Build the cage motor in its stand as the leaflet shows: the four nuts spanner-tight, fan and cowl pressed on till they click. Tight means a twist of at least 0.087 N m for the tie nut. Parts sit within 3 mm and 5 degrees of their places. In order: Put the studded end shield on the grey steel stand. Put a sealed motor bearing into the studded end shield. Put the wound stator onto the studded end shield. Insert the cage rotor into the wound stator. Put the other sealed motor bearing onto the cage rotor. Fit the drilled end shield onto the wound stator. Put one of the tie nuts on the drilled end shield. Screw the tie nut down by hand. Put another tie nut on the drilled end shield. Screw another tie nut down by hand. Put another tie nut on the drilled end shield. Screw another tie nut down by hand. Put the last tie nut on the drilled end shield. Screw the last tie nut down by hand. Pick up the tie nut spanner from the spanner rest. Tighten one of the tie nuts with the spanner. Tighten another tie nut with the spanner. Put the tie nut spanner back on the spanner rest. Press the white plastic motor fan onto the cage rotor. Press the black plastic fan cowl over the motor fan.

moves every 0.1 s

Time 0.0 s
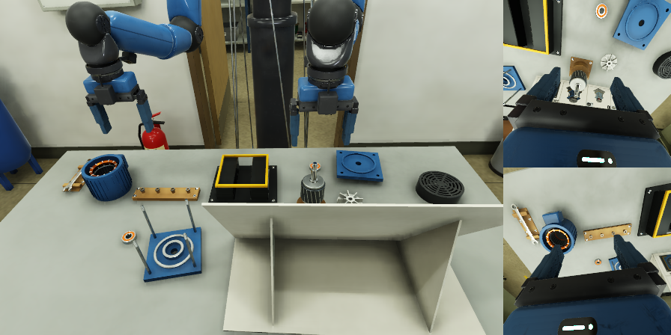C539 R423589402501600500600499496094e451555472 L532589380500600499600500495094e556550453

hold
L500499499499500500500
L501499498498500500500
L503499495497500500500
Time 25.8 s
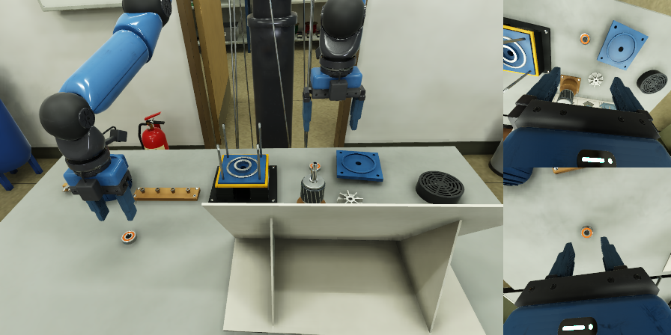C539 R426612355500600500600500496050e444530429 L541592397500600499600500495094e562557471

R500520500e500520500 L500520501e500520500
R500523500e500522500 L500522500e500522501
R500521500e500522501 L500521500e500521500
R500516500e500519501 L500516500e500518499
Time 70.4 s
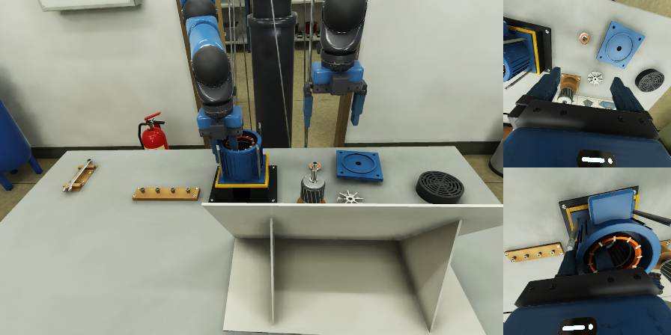C539 R480610396503600500600497495030e463545474 L541589397500600499600500495094e563545473

hold
hold
R500495502
hold
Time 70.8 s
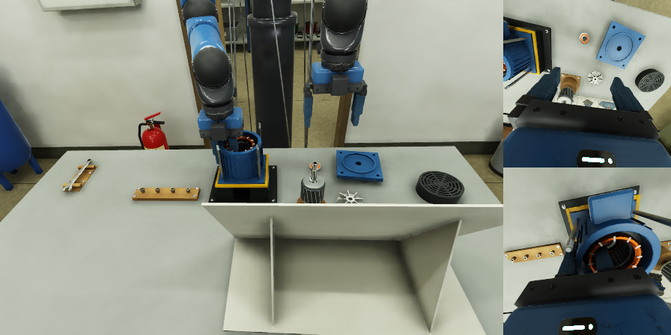C539 R480610396503600500600497495030e463545474 L541589397500600499600500495094e563545473

hold
hold
R500501502500500501515
R500501502500500501513
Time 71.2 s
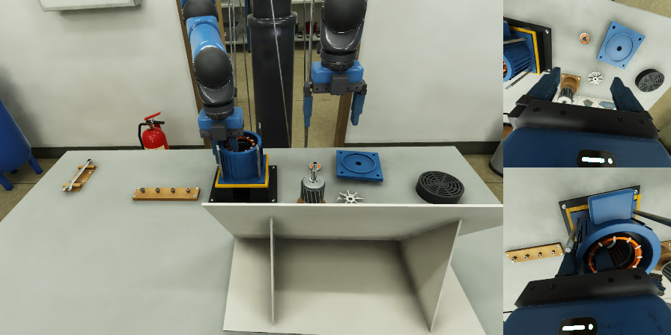C539 R480610396502600500600498495030e463544474 L541589398500600499600500495094e563545473

hold
hold
hold
hold
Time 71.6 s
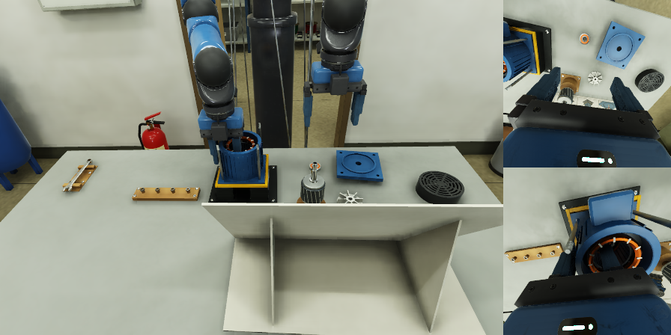C539 R480611396502600500600498495043e463544474 L541589398500600499600500495094e563545473

hold
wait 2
R500500500
R499501499
hold
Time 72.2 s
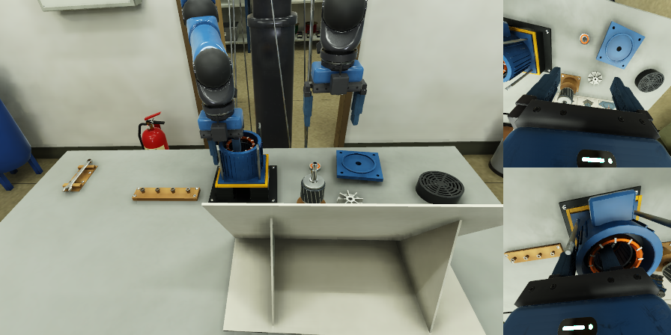C539 R480611396502600500600498495043e463544474 L541589398500600499600500495094e563545473

hold
hold
R500496500
R500492500
R500487501
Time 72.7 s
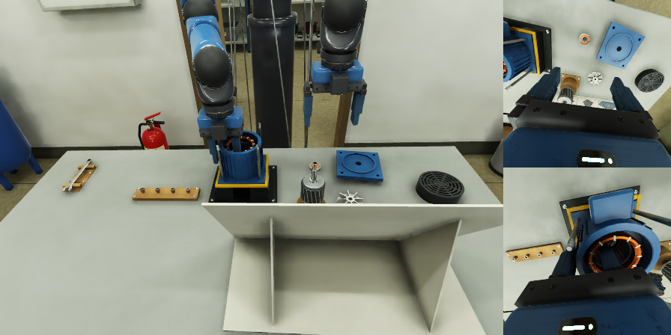C539 R480610396502600500600498495043e463544474 L541589398500600499600500495094e563545473

R499482500
R500476499
R500471499500500501500
R500470500
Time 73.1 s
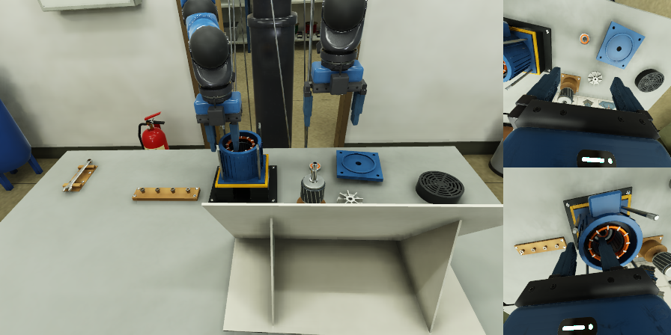C539 R480599396501600500600499495043e463544474 L541589398500600499600500495094e563545473

R499472501
R495474501
R490477501
R482483503
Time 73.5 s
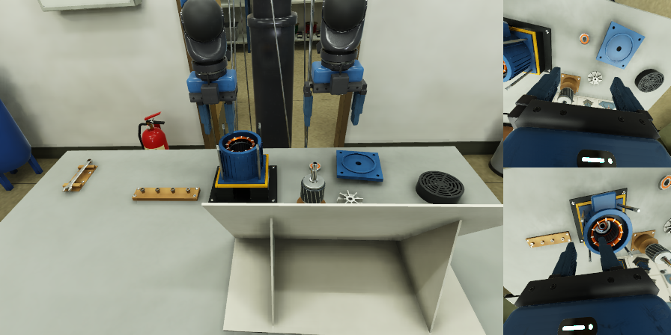C539 R478589396501600500600499495043e463544473 L541589398500600499600500495094e563545473

R475489506500500501497
R472492507
R472493506
R471496505
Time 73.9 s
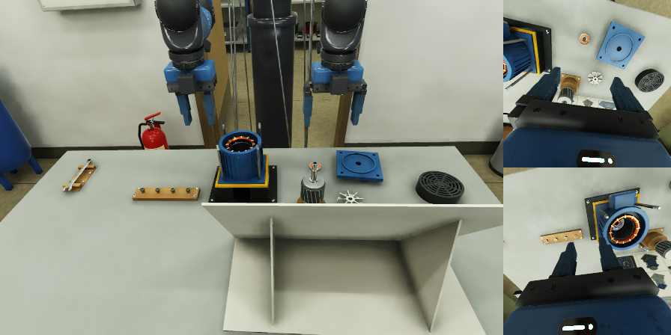C539 R466584399501600500600499495040e461545476 L541589398500600499600500495094e563545473

R470499505500499500491
R469501504
R469502503500500500495
R470502503
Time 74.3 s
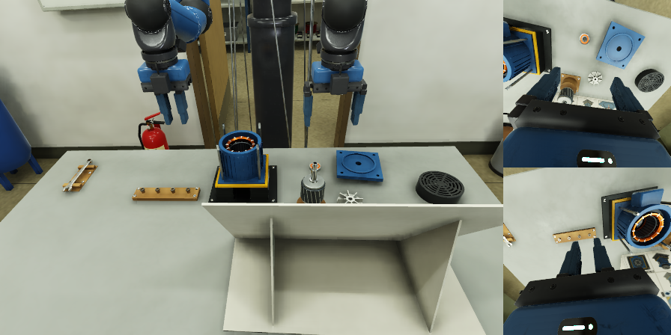C539 R452584400502600500600498496026e458545478 L541589398500600499600500495094e563545473

R472501503500500501497
R476500503
R481499503
R487499502
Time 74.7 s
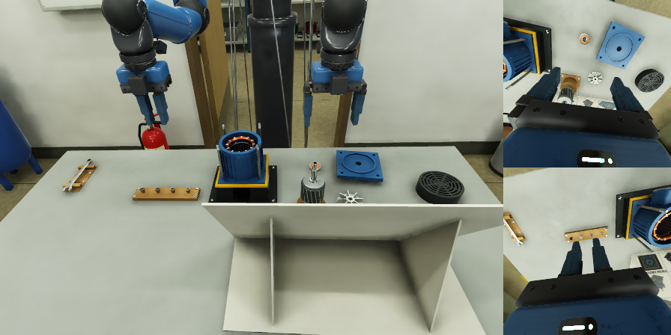C539 R441584402501600500600499496023e456545478 L541589398500600499600500495094e563545473

R493499501
R497499501
hold
hold
hold
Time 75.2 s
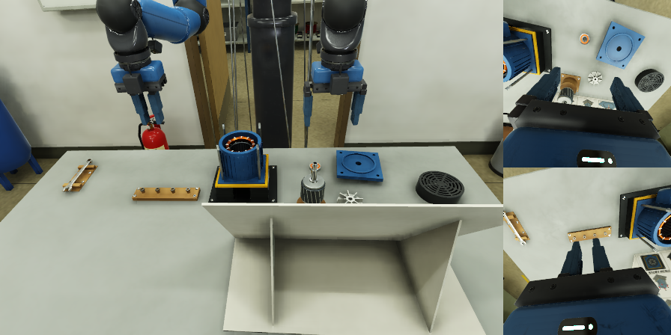C539 R439584402501600500600499496023e456545478 L541589398500600499600500495094e563545473

L499500498
L498499495499500500491
L496499491497500500500
L494500488496500500481
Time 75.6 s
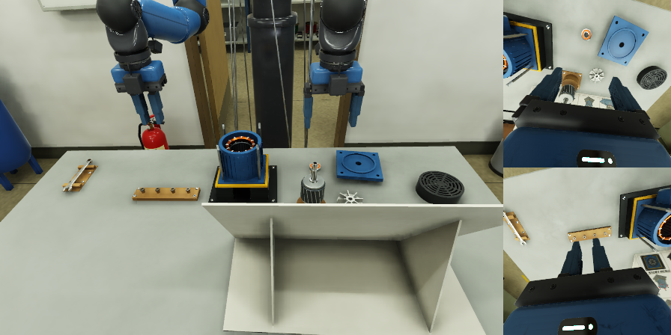C539 R439584402501600500600499496023e456545478 L540589395500600497600500495088e562545472

L491501483495500500500
L489501479494500501488
L489500477494500501500
L489499476494500500489
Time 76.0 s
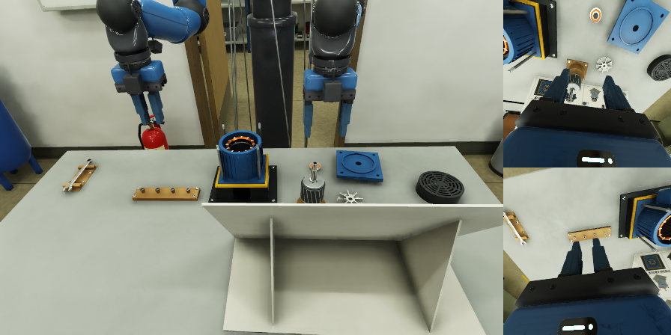C539 R439584402501600500600499496023e456545478 L535589385499599488600500495056e560544468

L489499475493500500500
L489499475493500501489
L489499475493500501500
L489500476493500500495
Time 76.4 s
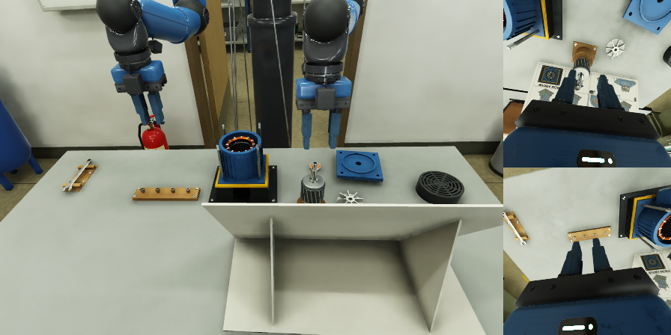C539 R439584402501600500600499496023e456545478 L530589374499598478600500495036e558542462

L491504479495500500500
L493508483496500500500
L495510487
L497509491
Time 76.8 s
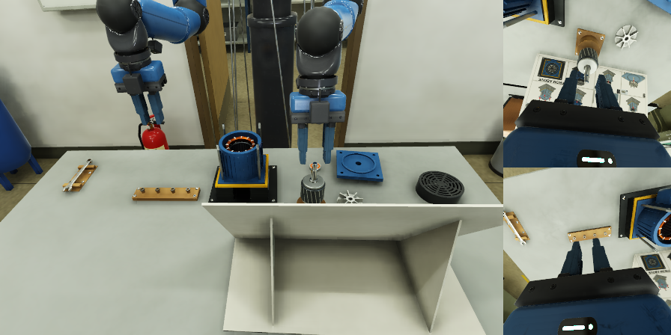C539 R439584402501600500600499496023e456545478 L527593367499596474600500495036e555540457

L499507494
L501504497
L501501499
hold
hold
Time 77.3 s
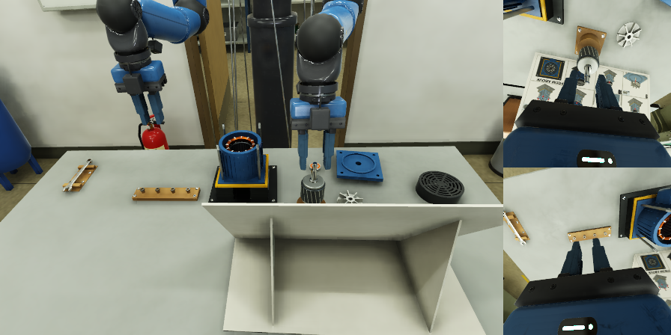C539 R439584402501600500600499496023e456545478 L527594366499596473600500495036e555540456

L499501501
L499502501500500500497
L500504500
L500505499
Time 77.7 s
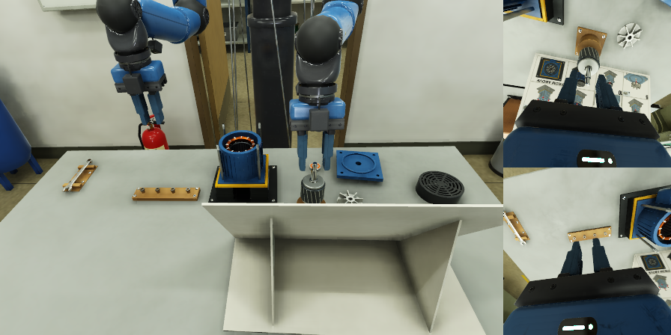C539 R439584402501600500600499496023e456545478 L527595366499596473600500495036e555540456

L500507499
L500508499500500501495
L500508498
L500508498
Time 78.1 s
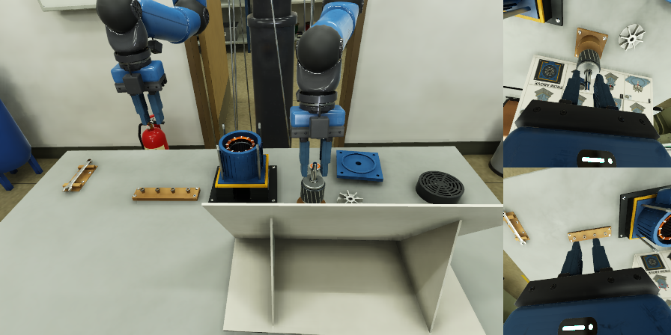C539 R439584402501600500600499496023e456545478 L527599365498596474600500495028e555539455

L499507498
L499505499
L500502500
L501502500500500499497
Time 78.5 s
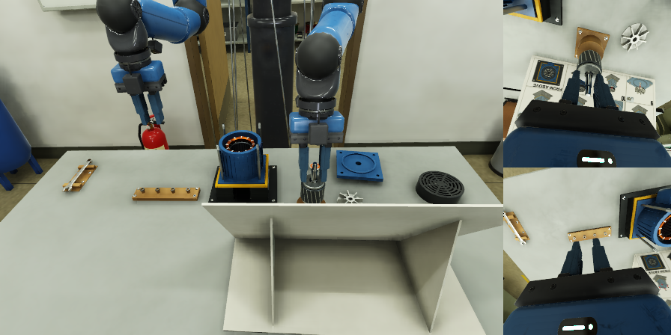C539 R439584402501600500600499496023e456545478 L527601364498596474600500495028e555539455

hold
hold
hold
hold
hold
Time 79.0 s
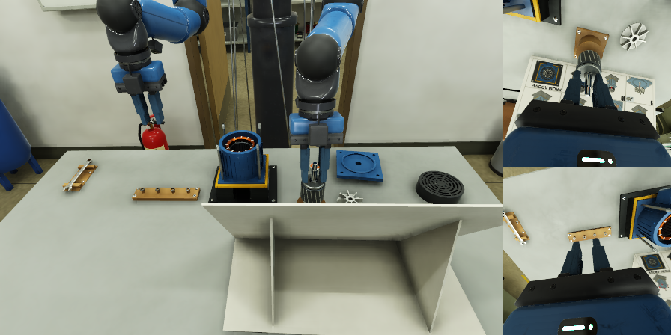C539 R439584402501600500600499496023e456545478 L527602364499596474600500495025e555539454

L500499501500500500475
hold
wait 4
L500498500
L500496500
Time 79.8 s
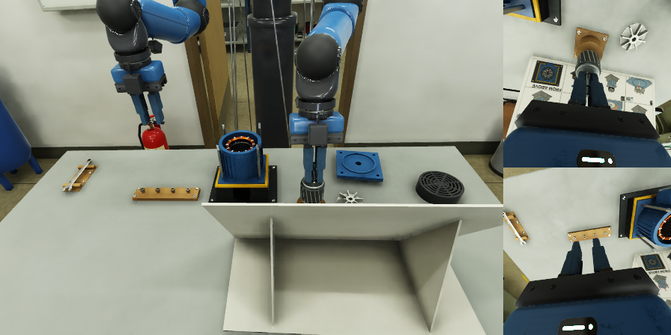C539 R439584402501600500600499496023e456545478 L527601364499596474600500495011e555539455

L500492500
L500486500
L500481500
L500476501
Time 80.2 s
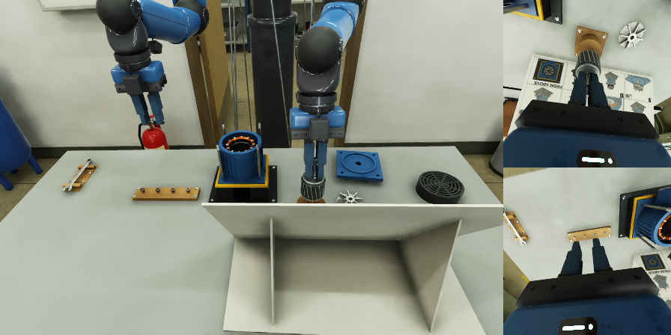C539 R439584402501600500600499496023e456545478 L527599364499597474600500495011e555539455

L500476502
L500479502
L501480502
L500478501
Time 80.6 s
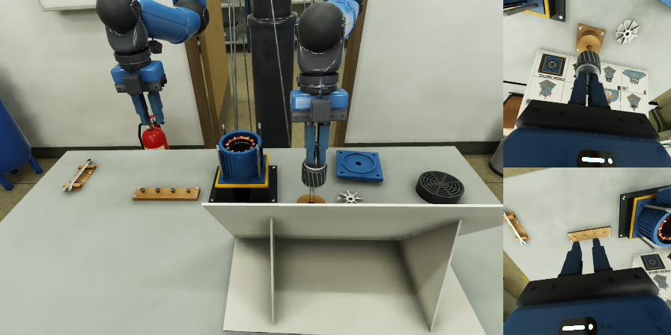C539 R439584402501600500600499496023e456545478 L527589365499597474600500495011e555539455

L499478501
L499479502
L499479503
L499479504
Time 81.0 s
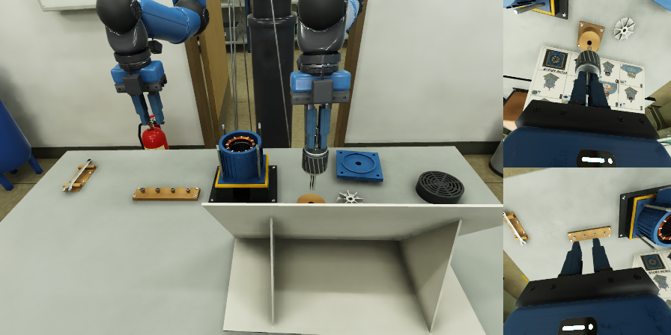C539 R439584402501600500600499496023e456545478 L527580365499597474600500495011e554539454

L498479503
L498479502
L497480502
L497481504
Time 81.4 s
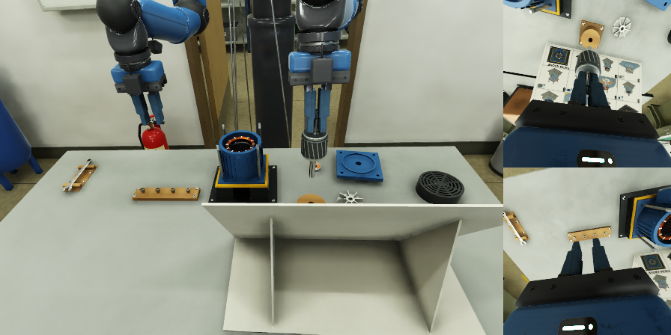C539 R439584402501600500600499496023e456545478 L526572366499597474600500495011e554538453

L496483509
L494485513
L493488515
L493489516
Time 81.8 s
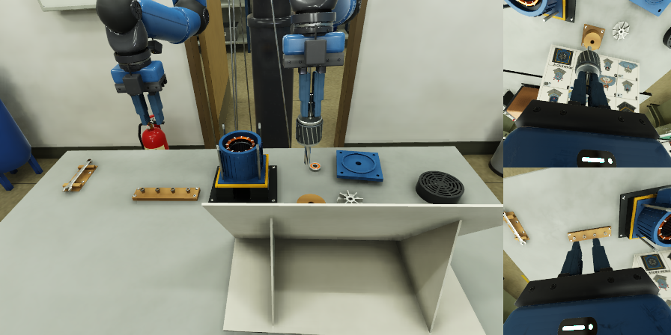C539 R439584402501600500600499496023e456545478 L524567371499596474600500495011e553539455

L494490517
L493491516
L492490516
L492490516
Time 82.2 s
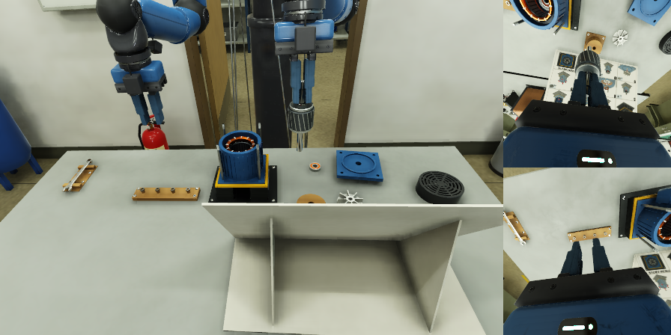C539 R439584402501600500600499496023e456545478 L521564378499596474600500495011e552540459

L491491516
L489493515
L487495513
L486497512
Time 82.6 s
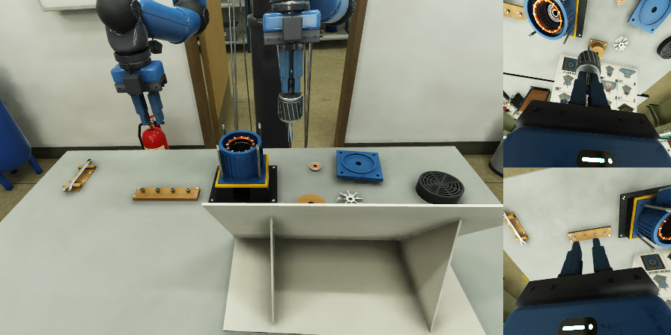C539 R439584402501600500600499496023e456545478 L516562384499596474600500495011e551541461

L486497512
L486496512
L486497513
L485497513
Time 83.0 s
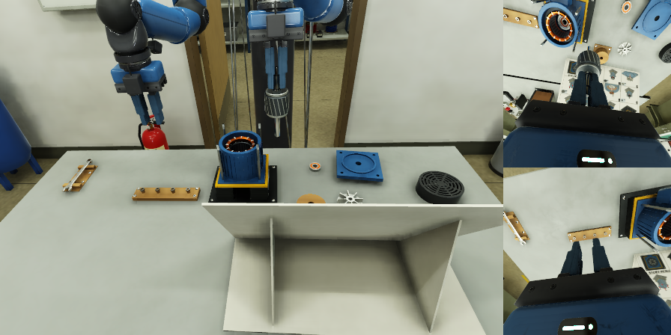C539 R439584402501600500600499496023e456545478 L509562389499596474600500495011e550541463

L485497512
L485496511
L484497508
L483497505
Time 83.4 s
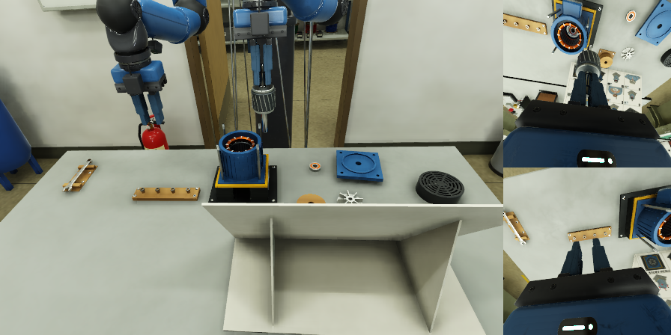C539 R439584402501600500600499496023e456545478 L503561393499596474600500495011e547541464

L482497503
L481497501
L481498501
L482499502
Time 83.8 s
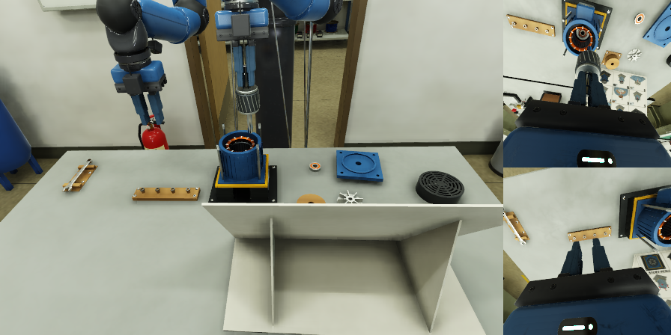C539 R439584402501600500600499496023e456545478 L494562393499596474600499495011e543539462

L485500503
L489503503
L494505502
L498506502
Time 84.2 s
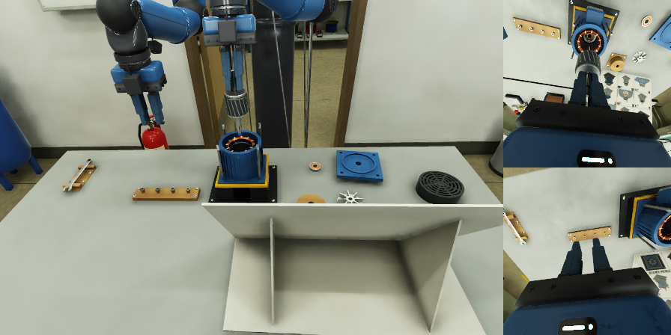C539 R439584402501600500600499496023e456545478 L489564394499596474600499495011e541538462

L500505502
L500502502
hold
hold
hold
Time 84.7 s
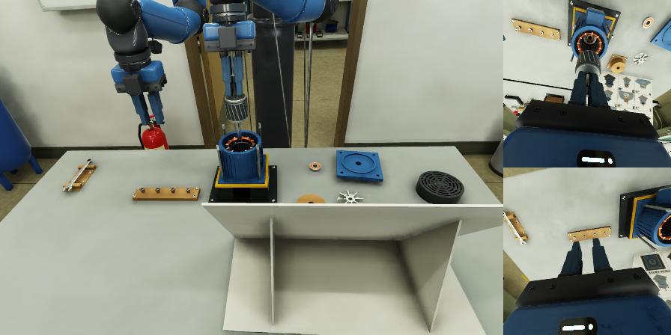C539 R439584402501600500600499496023e456545478 L489567394499596474600500495011e541539463

L501497501
hold
L501497502
L501497502
hold
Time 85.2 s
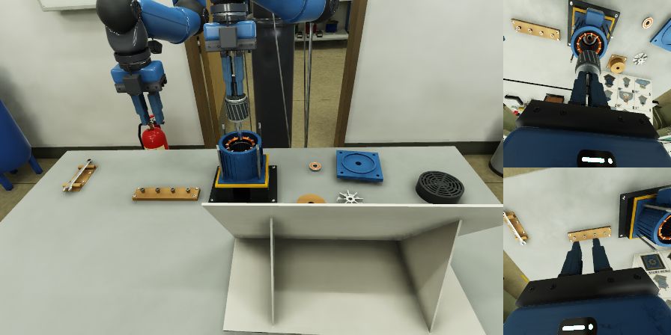C539 R439584402501600500600499496023e456545478 L489567395499596474600500495011e542539463

hold
hold
L499498500
L499500500
L500502500
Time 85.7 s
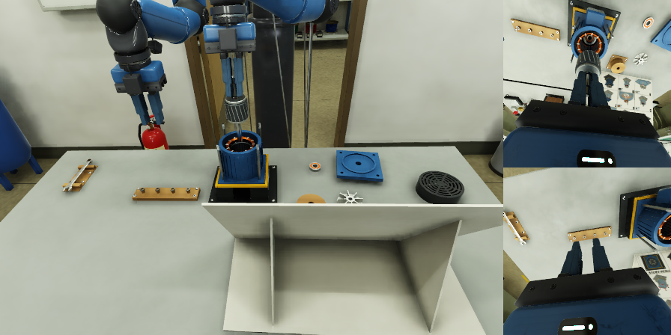C539 R439584402501600500600499496023e456545478 L489567394499596474600500495011e541539463

L501504501
L500506501
L500506501
L500506500
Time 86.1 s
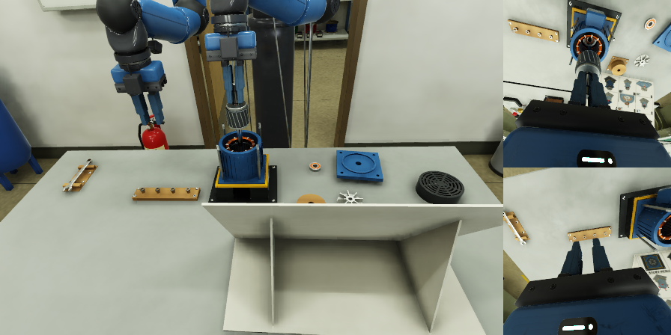C539 R439584402501600500600499496023e456545478 L489571394499596474600500495011e542539464

L500506500
L500506500
L500507501
L501507501
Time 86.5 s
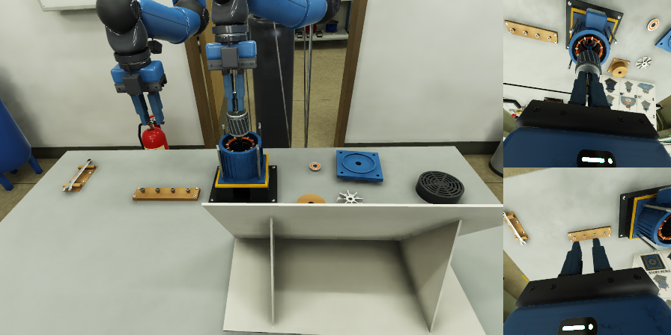C539 R439584402501600500600499496023e456545478 L489576394499597474600500495011e543540464

L500506501
L500505501
L500506502
L500507501
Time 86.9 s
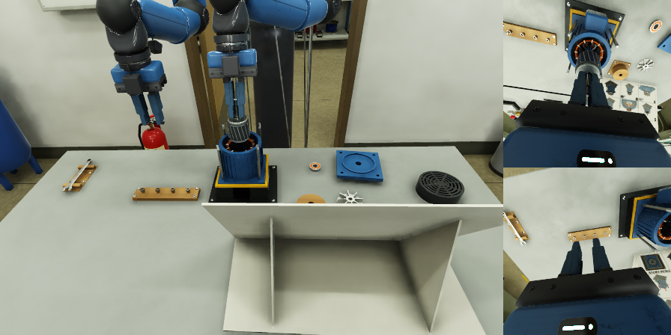C539 R439584402501600500600499496023e456545478 L489580394499596474600500495011e544540465

L500507501
L501506502
L500504501
L500503501
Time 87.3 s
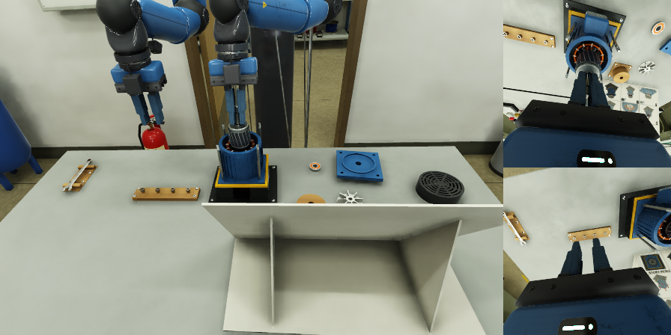C539 R439584402501600500600499496023e456545478 L489584394499596474600500495011e544541466

hold
L501499501
hold
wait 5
L499496501
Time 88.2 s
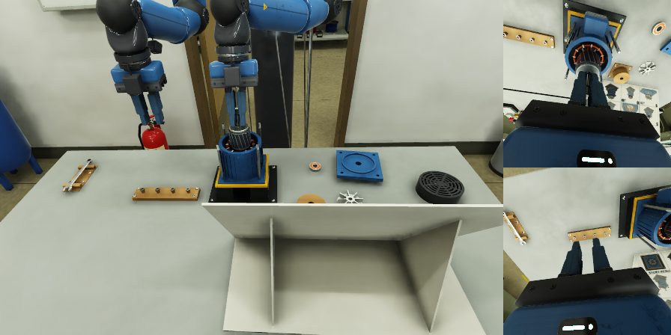C539 R439584402501600500600499496023e456545478 L489585394499596474600500495011e544541466

hold
L500497501
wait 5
L501498501
L501499501
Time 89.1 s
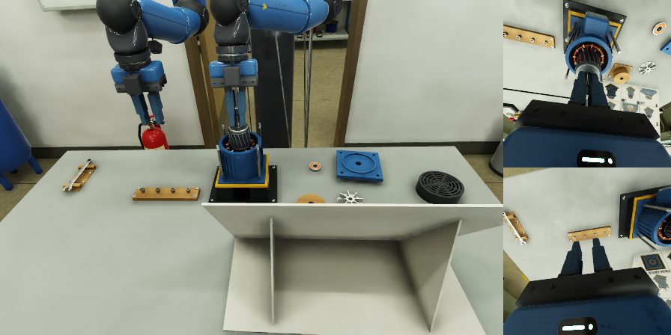C539 R439584402501600500600499496023e456545478 L489585394499596474600500495011e544541466

L501499501
L500499501
L500500501
L500500501
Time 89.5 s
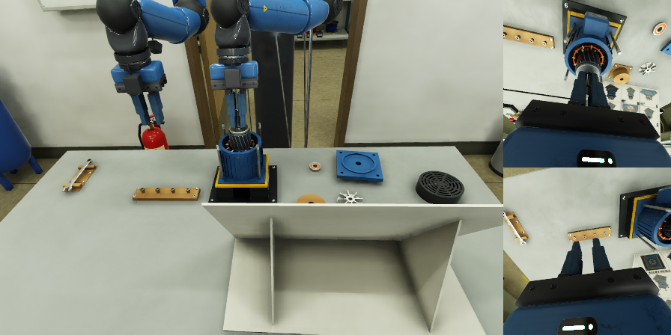C539 R439584402501600500600499496023e456545478 L489586394499596474600500495011e545541466

L500499501
hold
L500498501
hold
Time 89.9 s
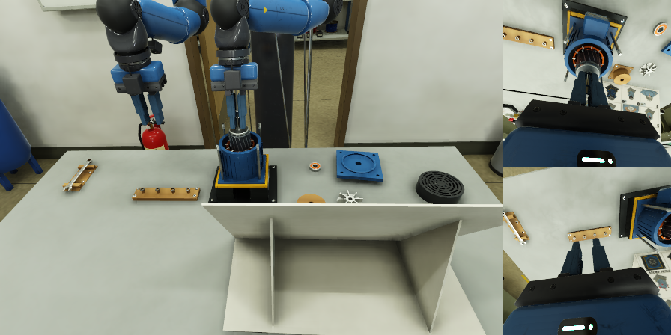C539 R439584402501600500600499496023e456545478 L489586394499596474600500495011e545541466

hold
hold
L500498501
hold
L500499501
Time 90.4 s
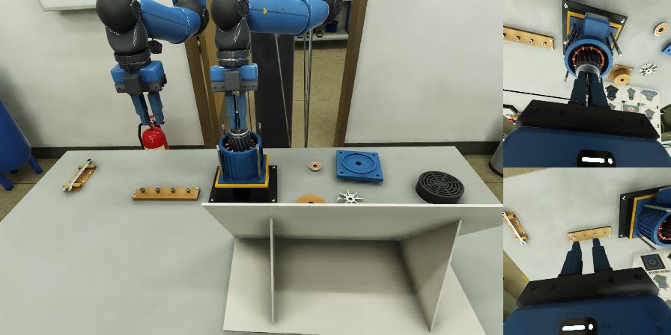C539 R439584402501600500600499496023e456545478 L489587394499596474600500495011e545541466

L500500501
L500500502
L500500502
L500501502
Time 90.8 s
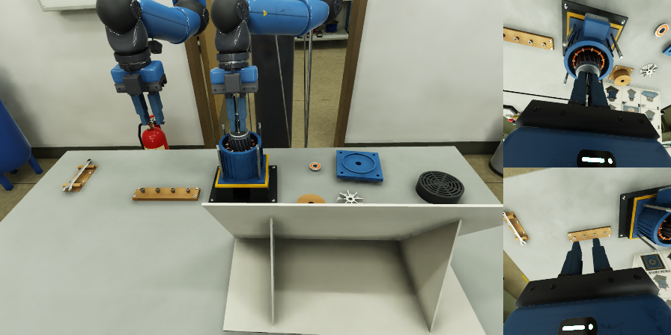C539 R439584402501600500600499496023e456545478 L489588394499596474600500495011e545541466

hold
L500499501
hold
hold
hold
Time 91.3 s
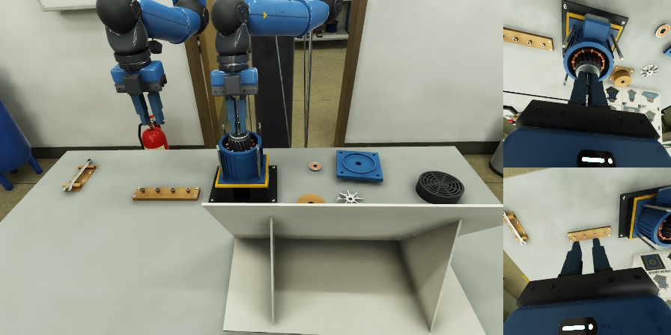C539 R439584402501600500600499496023e456545478 L489589394499596474600500495011e545541466

L500497501
L500498501
L500499501
L500500500
L500500500
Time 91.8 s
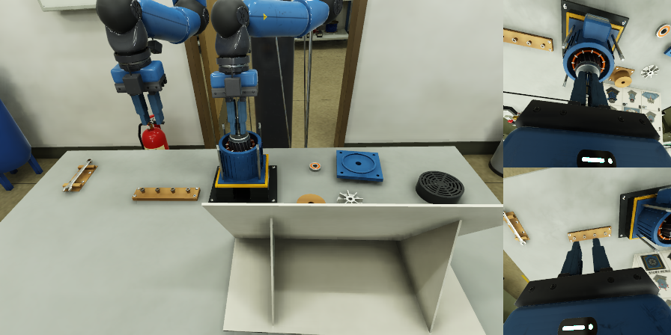C539 R439584402501600500600499496023e456545478 L489590394499596474600500495011e545541466

L500500501
L501500501
L501501502
L500501501
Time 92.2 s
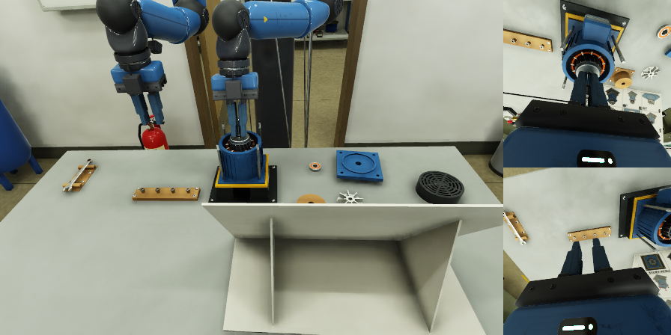C539 R439584402501600500600499496023e456545478 L489592394499596474600500495011e545541467

L500500501
hold
L501498501
hold
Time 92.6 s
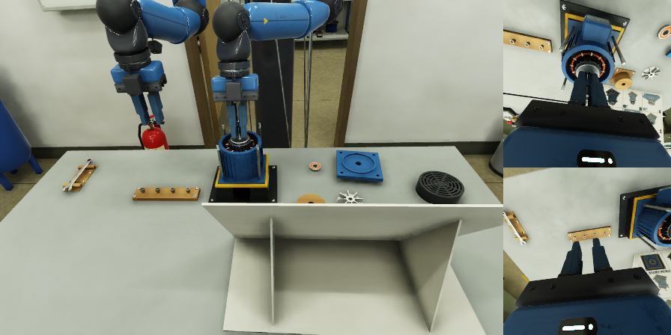C539 R439584402501600500600499496023e456545478 L489593394499596474600500495011e545541467

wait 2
L500497501
L500498501
L500499501
L500500500
L500500500
